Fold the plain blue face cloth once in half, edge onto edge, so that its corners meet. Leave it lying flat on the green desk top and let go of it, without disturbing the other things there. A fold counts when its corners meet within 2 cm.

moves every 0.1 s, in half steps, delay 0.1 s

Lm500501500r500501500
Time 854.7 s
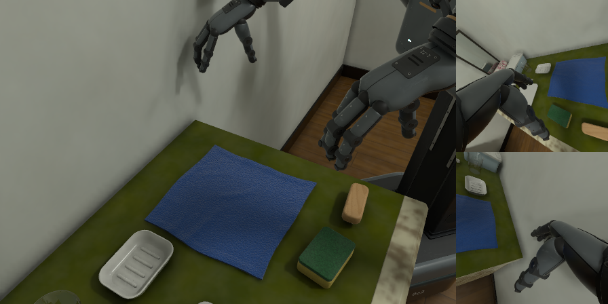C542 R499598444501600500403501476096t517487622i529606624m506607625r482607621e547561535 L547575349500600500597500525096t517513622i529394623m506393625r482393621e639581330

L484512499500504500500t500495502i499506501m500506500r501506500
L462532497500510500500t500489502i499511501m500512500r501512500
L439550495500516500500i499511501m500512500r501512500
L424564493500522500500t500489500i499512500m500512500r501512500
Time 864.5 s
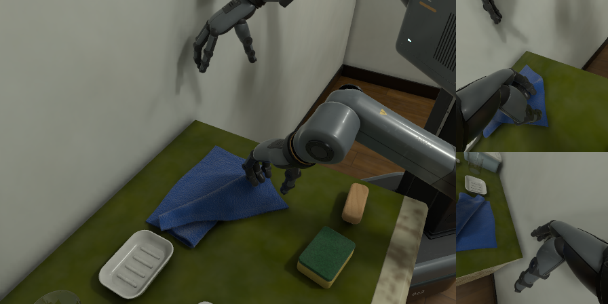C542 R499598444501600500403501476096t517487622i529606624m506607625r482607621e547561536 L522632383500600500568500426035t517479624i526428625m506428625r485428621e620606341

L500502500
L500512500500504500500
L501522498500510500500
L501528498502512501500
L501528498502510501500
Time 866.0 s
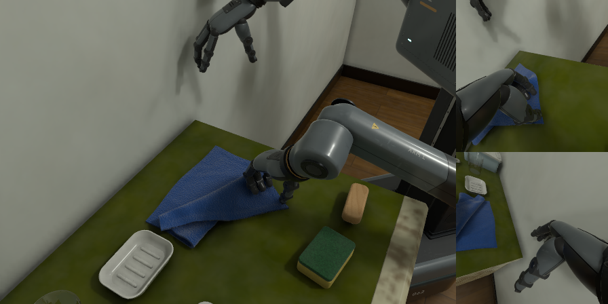C542 R499598444501600500403501476096t517487622i529606624m506607625r482607621e547561535 L522639382500600500561500421031t517477624i526430625m506430624r485429621e620608343

L497506505t500495500i499506500m500505500r500504500
L497506505t500495500i499505500m500505500r500504500
L497508505t500495500i499506500m500505500r500504500
L498508503t500495500i499506500m500505500r500504500
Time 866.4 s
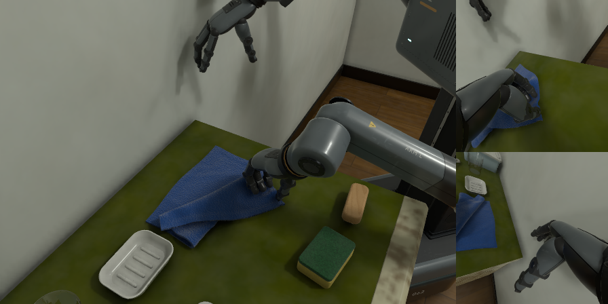C542 R499598444501600500403501476096t517487622i529606624m506607625r482607621e547561536 L522639383500600500561500421020t517473624i525436625m506436624r486434621e619608343

L498506503t500494500i499506500m500504501r500504500
L497508505t500494499i499506499m500505500r500504500
L497508505t500494500i499507500m500505500r500504500
L498506503t500494500i499506500m500505500r500504500
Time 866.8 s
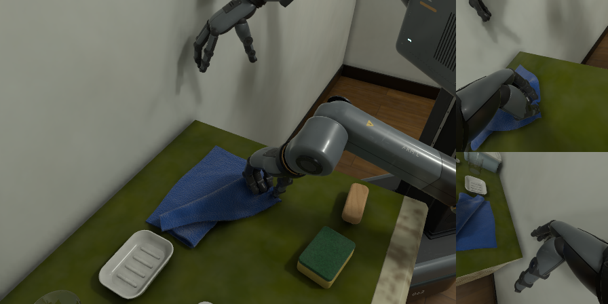C542 R499598444501600500403501476096t517487622i529606624m506607625r482607621e547561536 L521639385500600500561500421008t516467624i524442625m506442624r486439621e618608343

L496506502i499506500m500505500r500504500
Lt501493500i499507499m500505500r500504500
L499508502i499506498m500505500r500504500
Lt501497499m500506500r500504500
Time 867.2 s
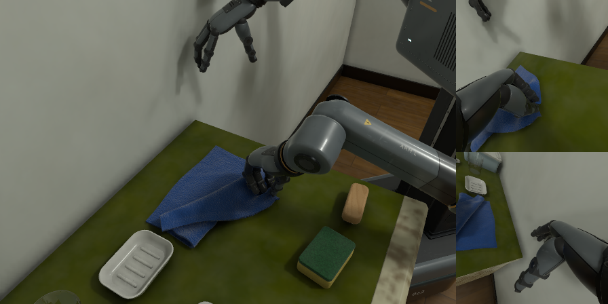C542 R499598444501600500403501476096t517487622i529606624m506607625r482607621e547561536 L520639385500600500561500421001t516465625i524448626m506447625r487444621e617608344

L500508500t502486496i499507498m500503498r501506500
Lt504470489i499515494m500508496r501507500
Lt507456479i498522489m500511493
Lt508453475i498526486m500513493
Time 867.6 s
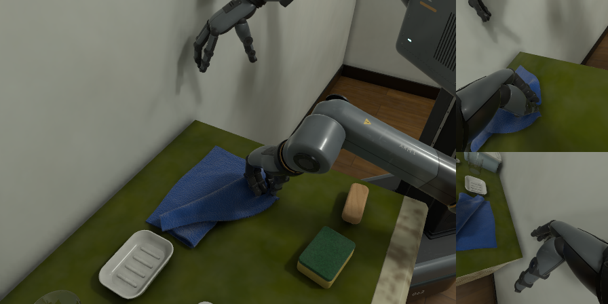C542 R499598444501600500403501476096t517487622i529606624m506607625r482607621e547561536 L520639385500600500561500421000t516464625i524449625m506448625r487451621e617608344

hold
hold
L494474506500488500500
L489446514500478500500
L482434524500474500500t508456475
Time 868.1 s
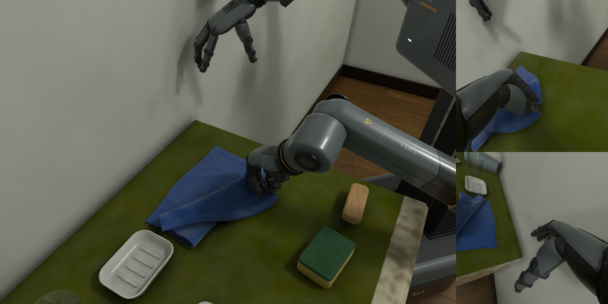C542 R499598444501600500403501476096t517487622i529606624m506607625r482607621e547561535 L520637386500600500564500423000t515463625i524449625m506448625r487453621e617608344

L478438531500474500500
L471448538500472500500
L466460547500472500500
L464474550500474500500
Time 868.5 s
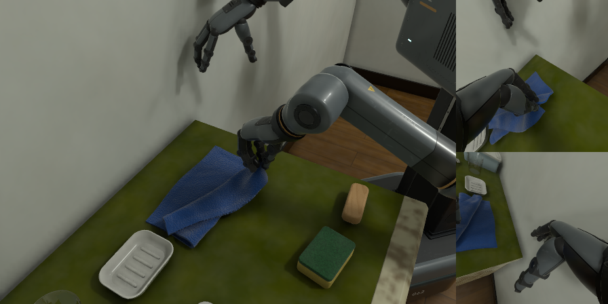C542 R499598444501600500403501476096t517487622i529606624m506607625r482607621e547561536 L515624392500600500578500437000t515462625i524449625m506448625r487453621e611605345

L463488552500474500500
L464504550499474502500
R500500500 L465518549501474503500
L469534542502474501500
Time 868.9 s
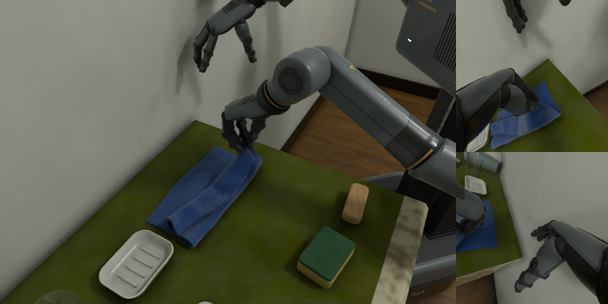C542 R499598444501600500403501476096t517487622i529606624m506607625r482607621e547561535 L507621403501600500589499454000t514462624i524449625m506448625r487453621e602605351

L475548536500474500500
L482558529499472502500
L488560519499474502500
L495540508500484500500
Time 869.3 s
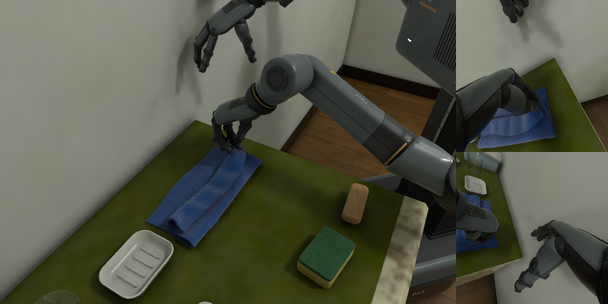C542 R499598444501600500403501476096t517487622i529606624m506607625r482607621e547561535 L501631410500600500596500473000t514462624i524449625m506447625r487453621e597609358

hold
hold
hold
hold
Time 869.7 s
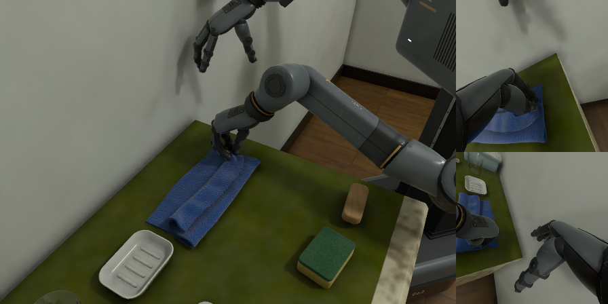C542 R499598444501600500403501476096t517487622i529606624m506607625r482607621e547561535 L500636411500600500598500480000t514462624i524449625m506447626r487453621e598612360

Lt508461479i498522489m500511493r500498501
L500496500t505480491i500504498m500500497r499491501
L500494500t503505499i501488500m500487500r498479502
L500490500t503515500i502482500m500484500r499484500
L500484500t503518500i502483498m500485499r499491499
L499478497i501488499m500493499r499494499
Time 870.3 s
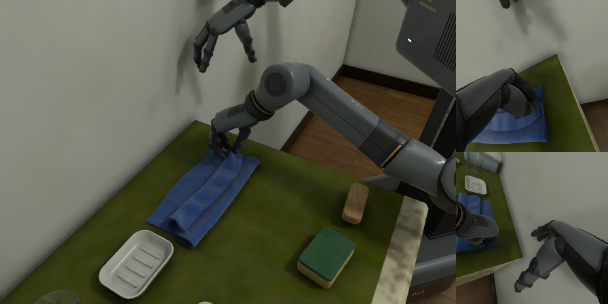C542 R499598444501600500403501476096t517487622i529606624m506607625r482607621e547561536 L500635411500600500598500480010t516465623i525440625m506437625r486436622e597612360

L500470488t500505500i500496500m500498500
L498466480t499500500
L499476483t500499500i500501500
Li500501500m500501500
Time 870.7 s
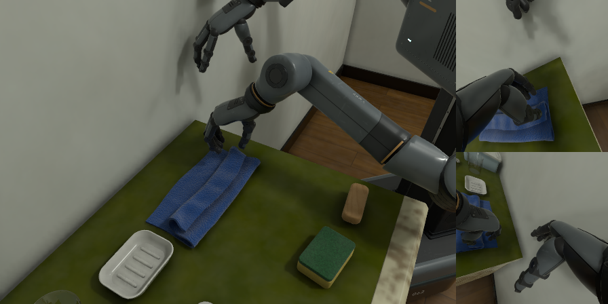C542 R499598444501600500403501476096t517487622i529606624m506607625r482607621e547561536 L500629409500600500598500480032t517477624i526429625m506430625r485431621e597609359

Li500501500
hold
L499500497t500498500i500502500m500503500r500504500
L498500477499500497500t500492500i500505500m500505500r501506500
L495500455499500494500t500490500m500505500
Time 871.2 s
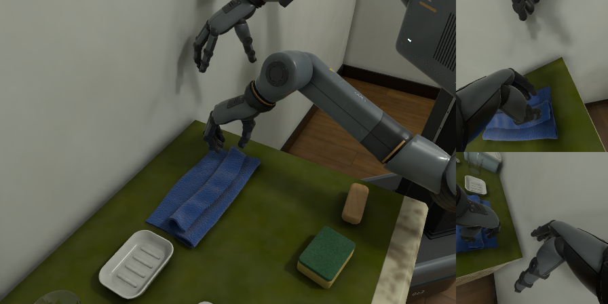C542 R499598444501600500403501476096t517487622i529606624m506607625r482607621e547561536 L500628408500600500598500480029t517476623i526431625m506431625r485431621e597609359

L494500435498500492500t500496500i500505500m500505500r501506500
L495500426497500489500t500497500i500505500m500505500
L494504423497500489500i500502500m500501500
L494508423497500489500t501486496i499507498m500503499
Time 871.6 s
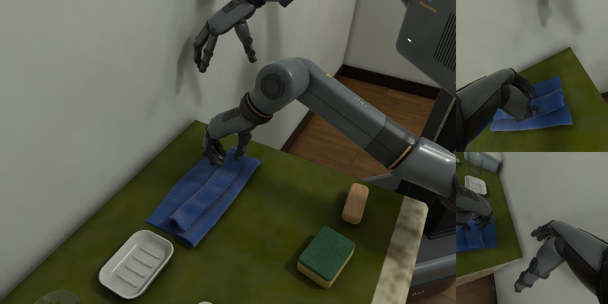C542 R499598444501600500403501476096t517487622i529606624m506607625r482607621e547561536 L499628396506600499598494480015t517469623i525437625m506437625r486438621e598606355

L494512437496500491500t500499500i500501500m500501500
L494518456497500493500t501491497i499506498m500504499
L492524483t499506502i500499501m500501500
L487528501t500497499i500502499m500501499
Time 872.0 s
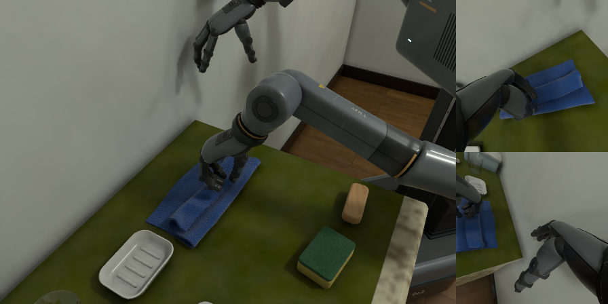C542 R499598444501600500403501476096t517487622i529606624m506607625r482607621e547561536 L498630382513599497597487480006t517463622i525441624m506440624r486439621e598603353

L482524514500500500500t499506502i500497501m500499501
L475516517
L466508521i500498501m500499501
L462504523
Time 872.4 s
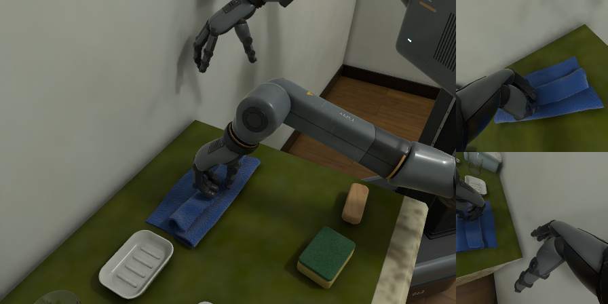C542 R499598444501600500403501476096t517487622i529606624m506607625r482607621e547561536 L494635384513599497597486480008t517465623i525440624m506440625r486439621e595604356

L458496526
L459494524
L462488523
L466480521
